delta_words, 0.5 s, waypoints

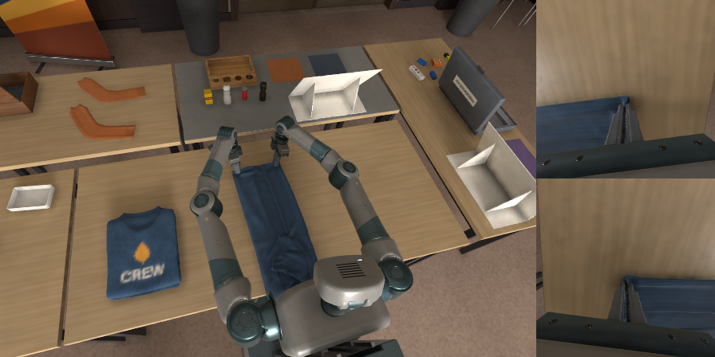R 125 1235 803, -8 99 -14, 28 -12 -95, 5. L -68 1236 754, 15 99 -8, -28 12 95, 5. Base. Camera 1253, 6 86 50, 100 -7 0

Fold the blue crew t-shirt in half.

R right 1 down 3 tipaway 0 close 5 L down 4 tipaway 0 open 1 B500500500
